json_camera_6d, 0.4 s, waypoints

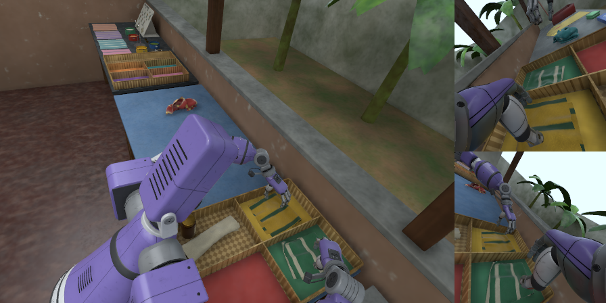R 302 351 842, -2 52 86, 29 -82 50, 40, tips 15 20 124, 21 74 125, 4 75 125, -13 75 121. L 219 226 1152, -3 79 61, -82 -37 44, 65, tips 15 -6 124, 21 -86 125, 4 -86 125, -13 -87 121. Base. Camera 1025, 11 -74 -66
{"right": {"position": [0.302, 0.351, 0.842], "rotation": [-0.957, -0.259, 0.132, 0.290, -0.816, 0.500], "gripper": 0.040, "thumb": [0.015, 0.020, 0.124], "index": [0.021, 0.074, 0.125], "middle": [0.004, 0.075, 0.125], "ring": [-0.013, 0.075, 0.121]}, "left": {"position": [0.219, 0.226, 1.152], "rotation": [-0.578, 0.488, -0.654, -0.816, -0.372, 0.443], "gripper": 0.065, "thumb": [0.015, -0.006, 0.124], "index": [0.021, -0.086, 0.125], "middle": [0.004, -0.086, 0.125], "ring": [-0.013, -0.087, 0.121]}, "base": [0.000, 0.000, 0.000]}

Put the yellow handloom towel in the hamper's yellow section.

{"right": {"position": [0.302, 0.351, 0.842], "rotation": [-0.957, -0.259, 0.132, 0.290, -0.816, 0.500], "gripper": 0.040, "thumb": [0.015, 0.020, 0.124], "index": [0.021, 0.074, 0.125], "middle": [0.004, 0.075, 0.125], "ring": [-0.013, 0.074, 0.121]}, "left": {"position": [0.218, 0.228, 1.151], "rotation": [-0.557, 0.500, -0.663, -0.830, -0.359, 0.427], "gripper": 0.056, "thumb": [0.015, -0.014, 0.124], "index": [0.021, -0.081, 0.125], "middle": [0.004, -0.083, 0.125], "ring": [-0.013, -0.081, 0.121]}, "base": [0.000, 0.000, 0.000]}
